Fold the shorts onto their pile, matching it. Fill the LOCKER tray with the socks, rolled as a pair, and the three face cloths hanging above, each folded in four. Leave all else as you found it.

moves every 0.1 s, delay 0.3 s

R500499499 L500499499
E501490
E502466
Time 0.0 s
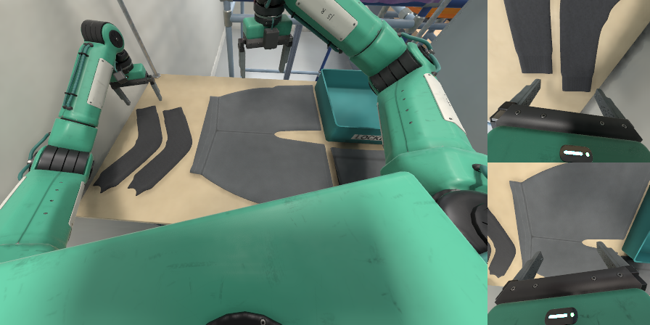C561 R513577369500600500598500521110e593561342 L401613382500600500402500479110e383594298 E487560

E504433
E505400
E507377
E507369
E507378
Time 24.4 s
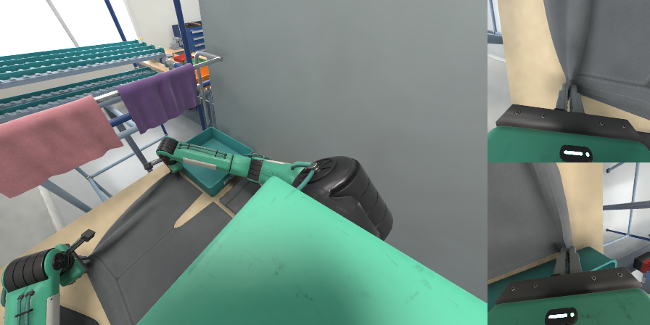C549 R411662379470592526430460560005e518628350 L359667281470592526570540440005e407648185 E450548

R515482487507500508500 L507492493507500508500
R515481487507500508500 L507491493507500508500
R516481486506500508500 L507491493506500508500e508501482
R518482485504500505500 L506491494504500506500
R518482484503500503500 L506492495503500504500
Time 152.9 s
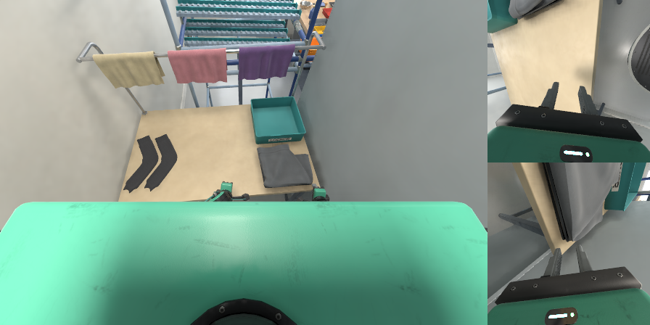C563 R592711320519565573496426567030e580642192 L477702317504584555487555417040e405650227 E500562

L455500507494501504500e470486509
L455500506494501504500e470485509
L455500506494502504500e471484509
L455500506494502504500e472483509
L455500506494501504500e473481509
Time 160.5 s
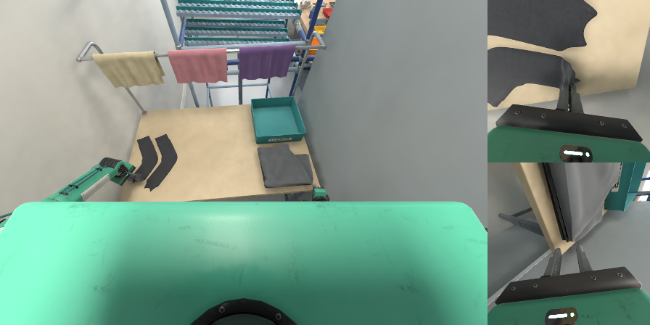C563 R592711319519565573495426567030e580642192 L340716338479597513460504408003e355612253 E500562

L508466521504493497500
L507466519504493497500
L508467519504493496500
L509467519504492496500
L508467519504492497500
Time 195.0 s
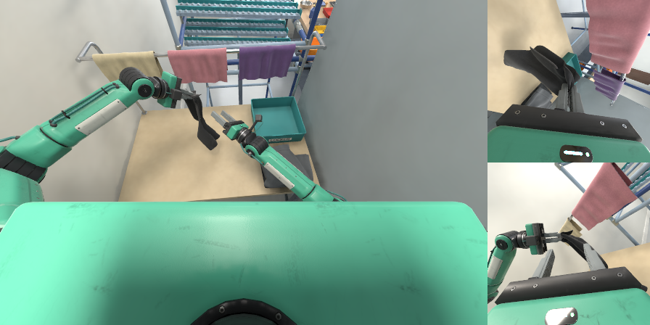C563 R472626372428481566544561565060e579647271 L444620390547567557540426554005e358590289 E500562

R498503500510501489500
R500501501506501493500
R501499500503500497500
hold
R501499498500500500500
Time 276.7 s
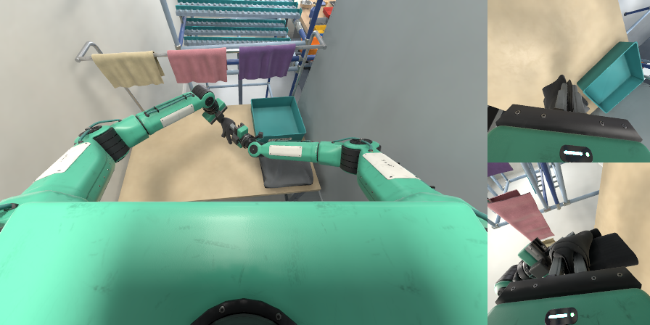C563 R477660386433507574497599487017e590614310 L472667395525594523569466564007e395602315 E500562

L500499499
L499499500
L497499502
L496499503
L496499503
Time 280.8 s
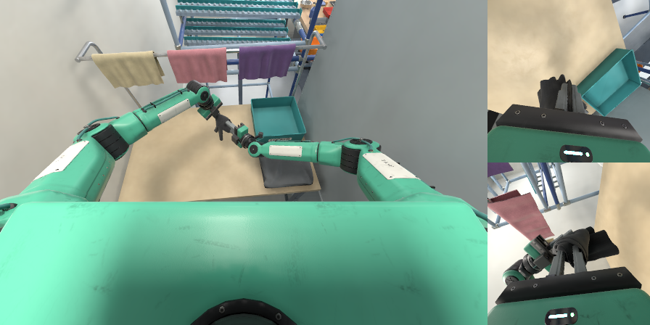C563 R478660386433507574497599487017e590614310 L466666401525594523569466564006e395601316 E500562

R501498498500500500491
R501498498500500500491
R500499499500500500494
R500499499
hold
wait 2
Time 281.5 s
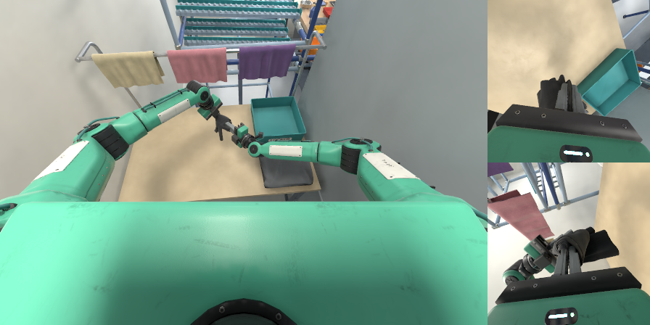C563 R477660386433507574497599487004e590614310 L466666401525594523569466564006e395601316 E500562

hold
L502499498
L503500496
L505501493
L506501492
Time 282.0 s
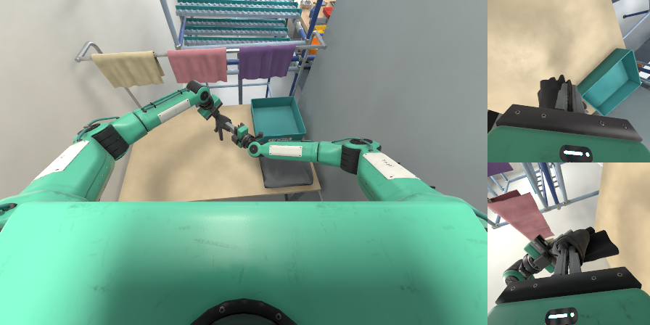C563 R478660386433507574497599487004e590614310 L466666401525594523569466564006e395601316 E500562

L507500492
L507499492
L505499493
hold
L501499498
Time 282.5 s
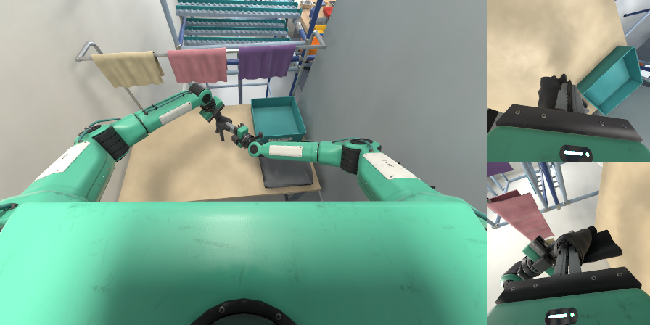C563 R478660386433507574497599487004e590614310 L469667398525594523569466564006e395602315 E500562

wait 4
R499499499
hold
hold
hold
L501499499500500500540
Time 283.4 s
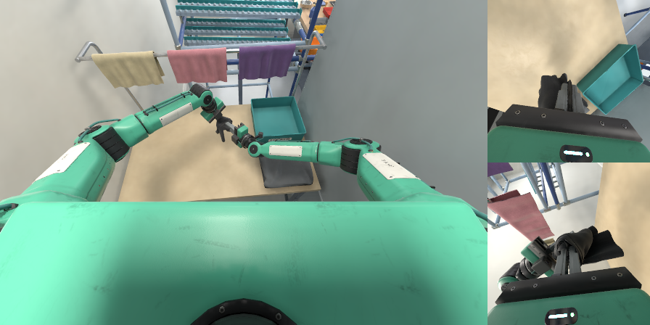C563 R477660386433507574497599487004e590614310 L470667397525594523569466564006e395602315 E500562

L501499499500500500540
L500499498501500500540
L500499498501500500540
L500499498500500500540
L501499499500500500540
L501499499500500500540
L500499499500500500540
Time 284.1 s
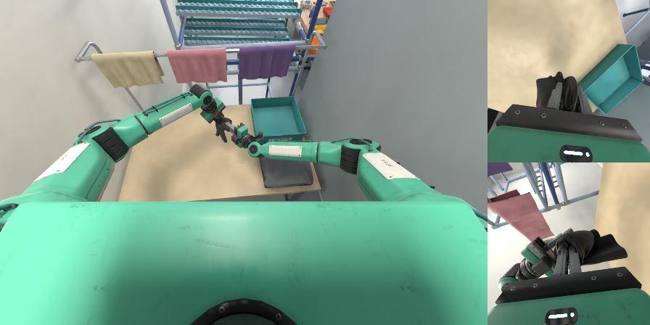C563 R477660386433507574497599487004e590614310 L470667397525594523569466563037e395602315 E500562

L500499499500500500530
hold
hold
hold
hold
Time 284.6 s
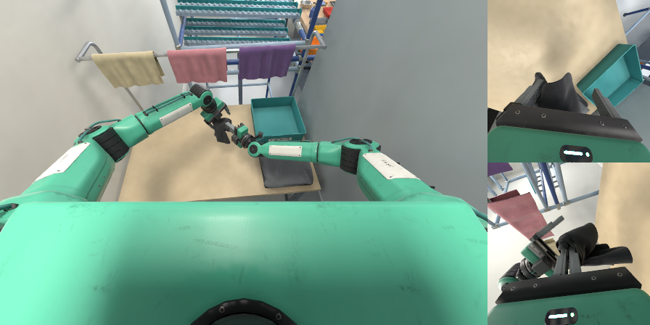C563 R477660386433507574497599487004e590614310 L470667397526594523569466563100e395602315 E500562

hold
hold
hold
L502499497
L505500495
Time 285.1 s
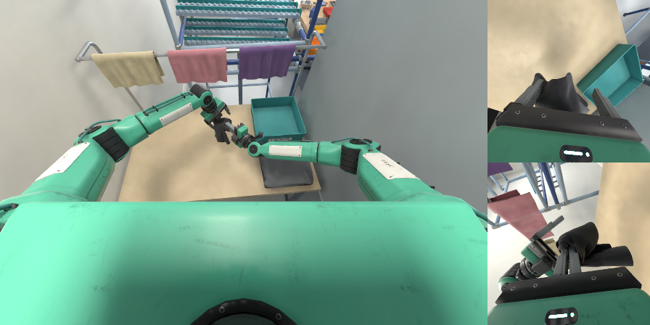C563 R477660386433507574497599487004e590614310 L470667397525594523569466563100e395602315 E500562

L507502493
L509502492
L509502492
L509502493
L506502494e505499503
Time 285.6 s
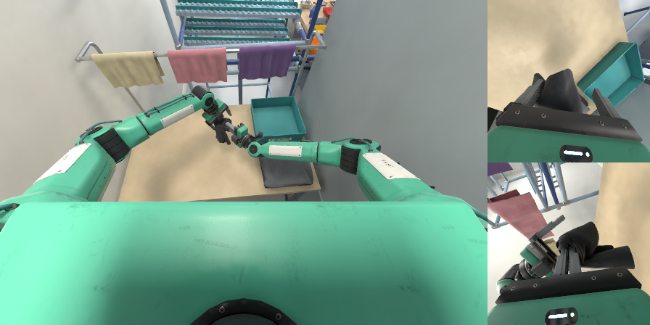C563 R477660386433507574497599487004e590614310 L472668395525594523569466563100e396603314 E500562

hold
hold
hold
hold
L501499499
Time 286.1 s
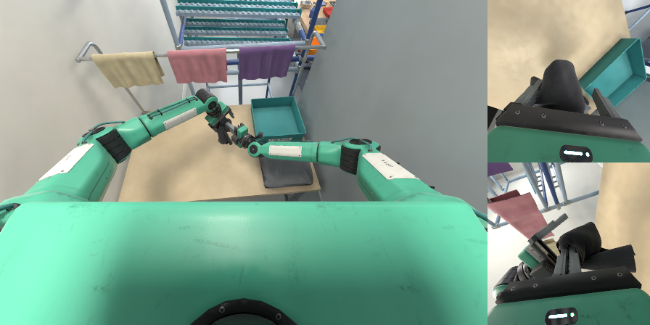C563 R477660386433507574497599487004e589614310 L475670393525594523569466563100e396603315 E500562

hold
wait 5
L494485497
L489470496
L486464496
L486466495
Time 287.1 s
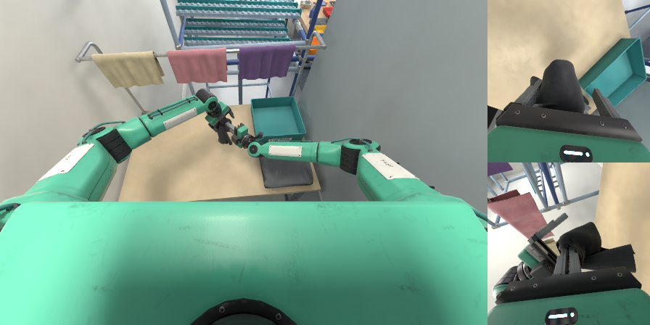C563 R477660386433507574497599487004e589614310 L475670393525594523569466563100e396603315 E500562

L486465495
R501499499501500499500 L486466495
R500498499506500496500 L487471497501500499500
R499497500510500492500 L488475499502501498500
R498497500512500490500 L488478500502501497500
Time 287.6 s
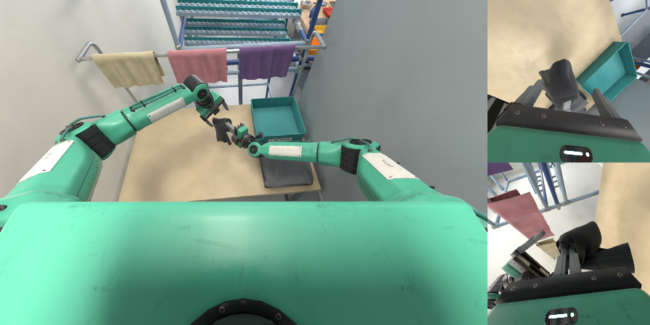C563 R477660386433507574497599487004e590614310 L468653391525594523569466563100e387596314 E500562

R499497500513500490500 L489479500502501497500
R499497500513500490500 L488478501503502497500
R499496500512500489500e494495506 L488477501503502497500
R499496500512500489500e494494506 L489478500502501497500
R499496500513499490500e494496505 L489477500502501497500
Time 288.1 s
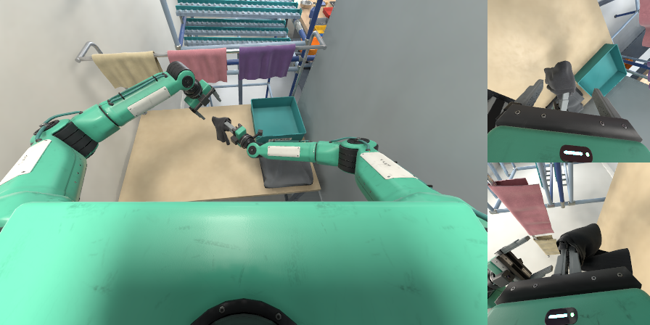C563 R477660387434504575511599504004e588614311 L461639391529592526569461561100e380591311 E500562

R499497499513500490500 L489477500503501498500
R499497500512501489500 L488477500503501498500
R499497500512501489500 L489478499502501497500
R499497500512501490500 L490479499502501497500
R499497500512501490500 L494486499
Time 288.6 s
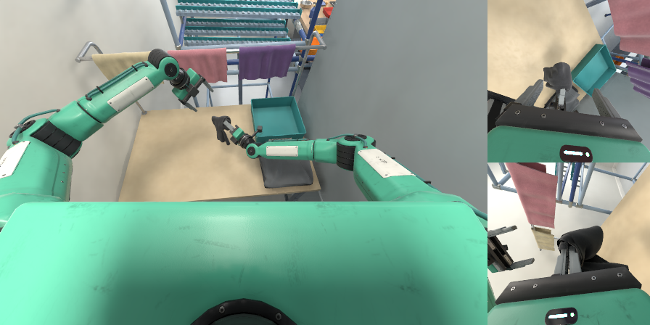C563 R476659387434500575530592527004e586612313 L454627392535589530568454558100e373587307 E500562

R500496500513501489500e494497504
R500496500513501489500e494496505
R499496500512501490500 Le501498502
R499497499512501490500
R499497499512501489500
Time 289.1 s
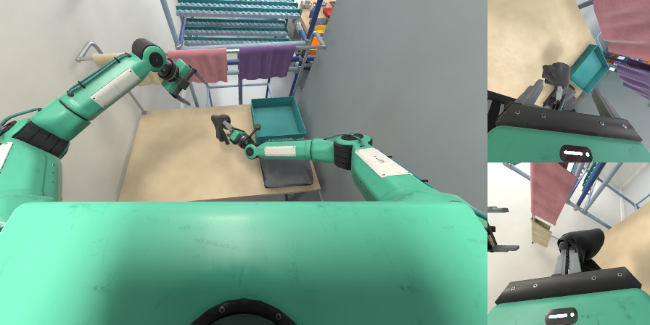C563 R475658388435496576548575545004e584611314 L450620393538587531567450555100e369585305 E500562

R500497500512502489500
R500496500512502490500
R499497500512502490500
R499497500512502490500
R499497500513502489500e492497504
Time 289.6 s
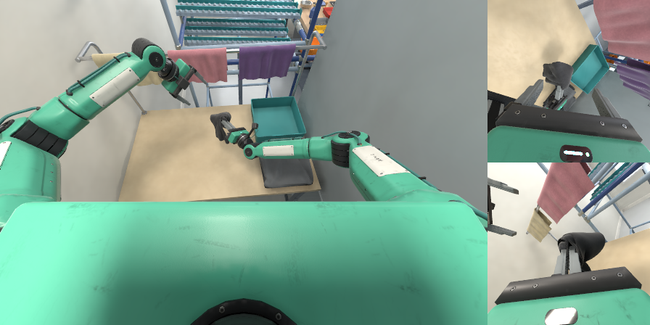C563 R474656388435493576561555557004e582610315 L450619393538587531567450555100e369584305 E500562

R499497499513502489500
R499496500512502489500
R499496500511503489500
R500496500512503490500
R500497499512503490500
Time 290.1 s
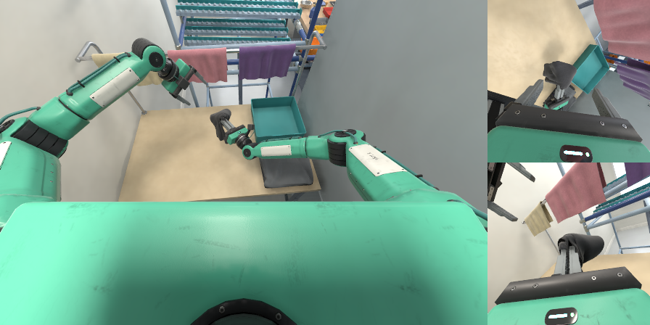C563 R473655389436488576572524565004e579610316 L450619393538587531567450555100e369584305 E500562

R499497499512503490500
R499497500511503490500e492497503
R500497500507502494500
hold
hold
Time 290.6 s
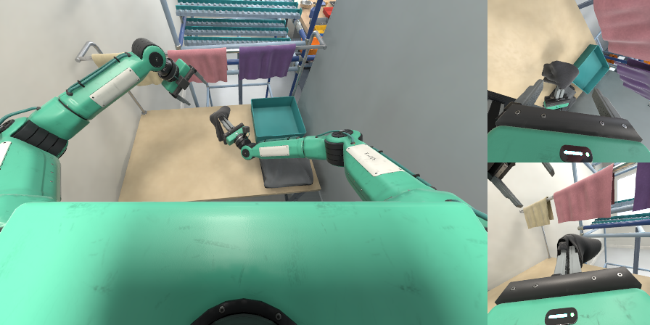C563 R472654390437484576578495563004e577610316 L450619393538587531567450555100e369584305 E500562

hold
hold
hold
R502499498 L502499499
hold
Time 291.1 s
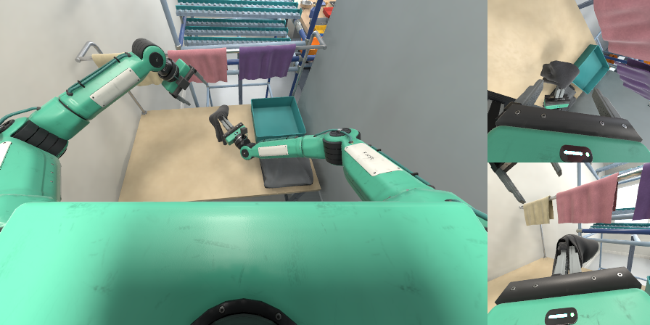C563 R472654390438483576578487561004e576610317 L450620393538587531567450555100e369584305 E500562

R502499499
hold
hold
hold
hold
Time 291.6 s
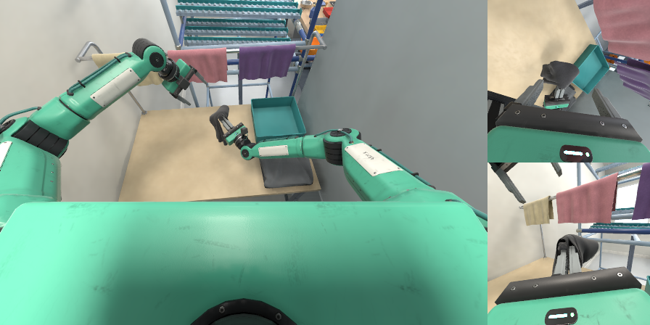C563 R472654390438483576578487561004e576610317 L450620393538587531567450555100e369584305 E500562

hold
R500498499506501495500
R500497499511502490500
R500497500512503489500
R500497500511504490500
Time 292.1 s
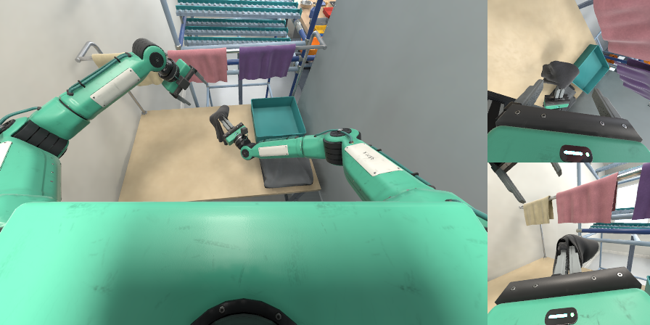C563 R472654390438483576578487561004e576610317 L450620393538587531567450555100e369584305 E500562

R499497500512504490500
R499496500512504489500
R499496499512505489500e492498502
R500496500512505490500
R499497500512504489500
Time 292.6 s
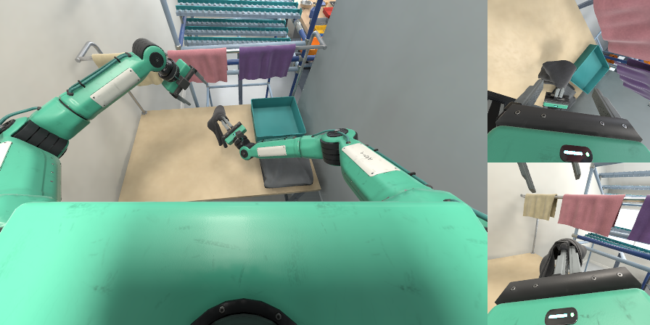C563 R471653390438478576576458550004e574610317 L450620393538587531567450555100e369584305 E500562

R499498499511504489500
R499497499511504490500
R500497500511505490500
R500497500512505489500
R500496500512505489500
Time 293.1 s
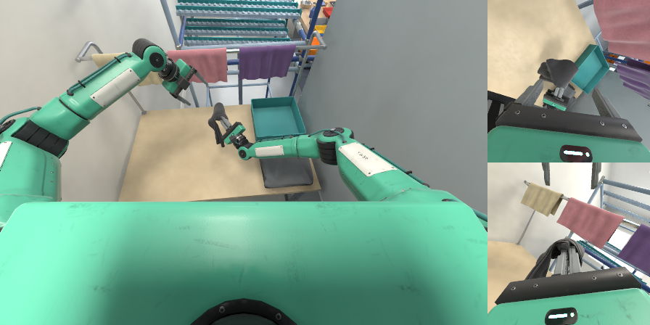C563 R470652391440475576568434532004e572610318 L450620393538587531567450555100e369584305 E500562

R499496500511505490500e492498502
R499496499511505490500e491498502
R499496500511505489500e492499501
R499497500511505489500e492501500
R500497499511506490500
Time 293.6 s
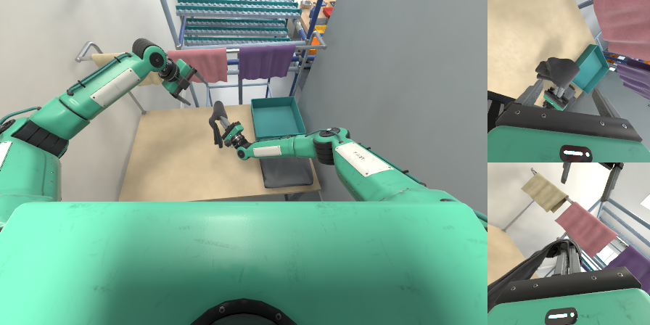C563 R469651392441471576556418513004e569610318 L450620393538587531567450555100e369584305 E500562

R500497499511506490500
R500497500511506490500
R499497500512506489500
R499496499512506489500
R499496499511506490500e492499501
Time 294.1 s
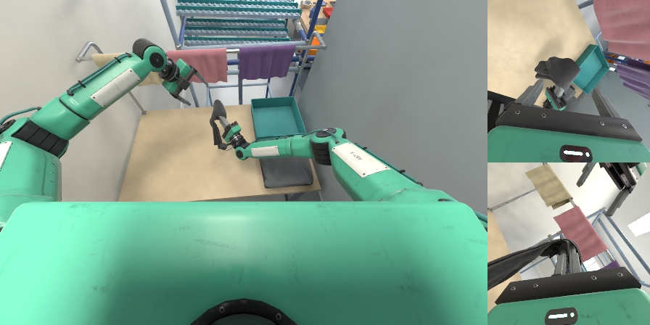C563 R468650392443467575537408488004e567610318 L450620393538587531567450555100e369584305 E500562

R500496500511506490500e491498502
R500496500511506490500
R500497500511506490500
R499497499510507490500
R500497499510507489500
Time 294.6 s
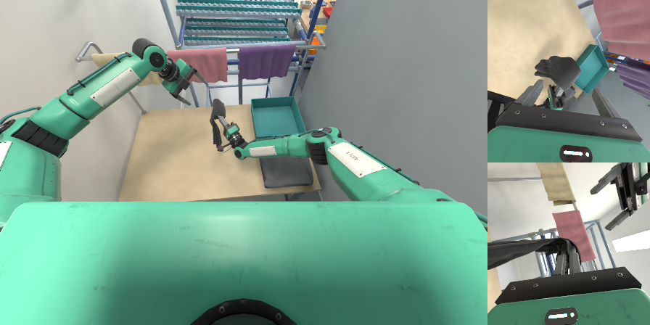C563 R468648393444463574518407467004e563610318 L450620393538587531567450555100e369584305 E500562

R500497499511507489500
R500496500511507490500
R499496500511507490500
R499496500511507490500
R499497499510506491500e490499500
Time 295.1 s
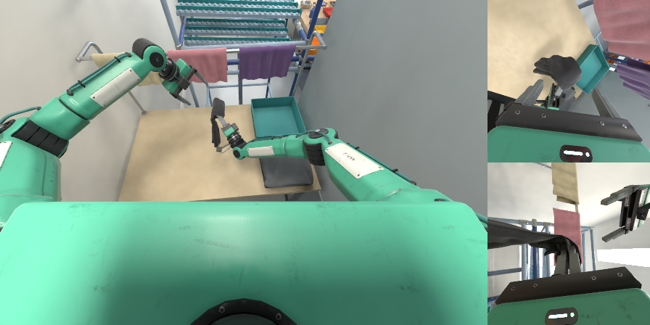C563 R467647393445460574494414449004e561611318 L450620393538587531567450555100e369584305 E500562

R500498499506504494500
R502498499
hold
hold
hold
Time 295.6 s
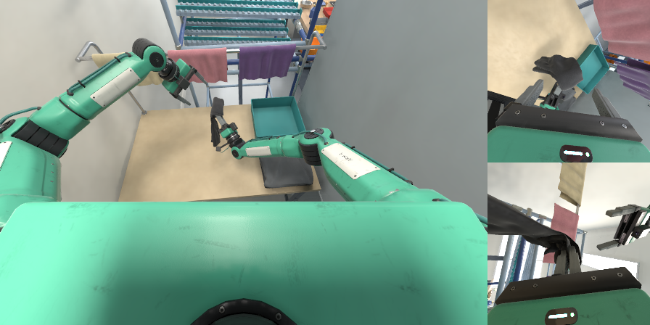C563 R466647394447456573474427437004e558611318 L450620393538587531567450555100e369584305 E500562

hold
hold
hold
hold
hold
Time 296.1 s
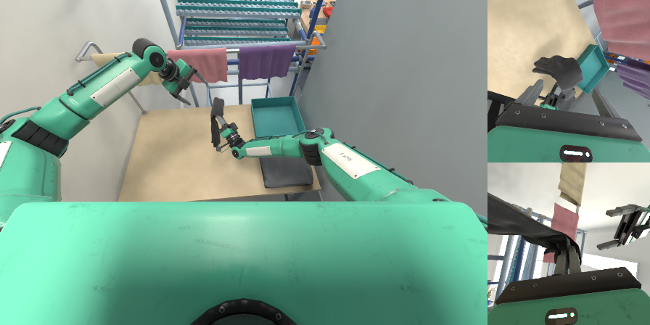C563 R466646393447457573474427437004e558611318 L450620393538587531567450555100e369584305 E500562

hold
hold
hold
hold
hold
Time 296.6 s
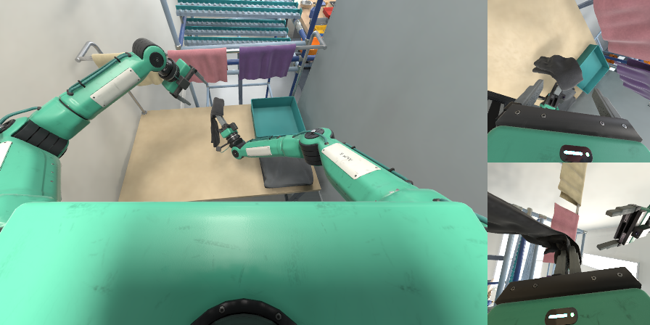C563 R466646393447457573474427437004e558611318 L450620393538587531567450555100e369584305 E500562

hold
hold
hold
hold
hold
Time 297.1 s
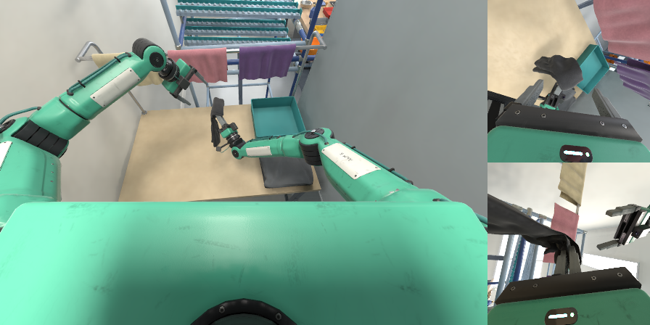C563 R466646393447457573474427437004e558611318 L450620393538587531567450555100e369584305 E500562

hold
hold
hold
hold
hold
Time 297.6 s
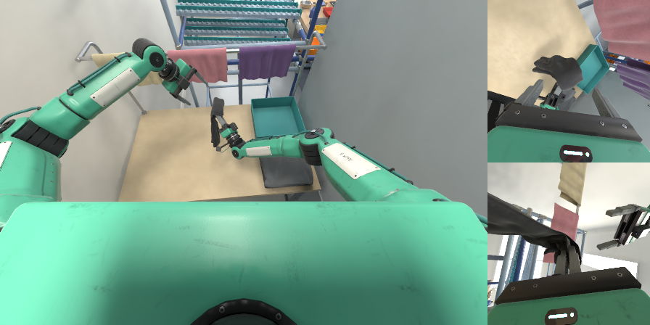C563 R466646393447457573474427437004e558611318 L450620393538587531567450555100e369584305 E500562

hold
hold
L507502501502504505474
L512507503503509510500
L515508504503510513500
L515508505503510513500
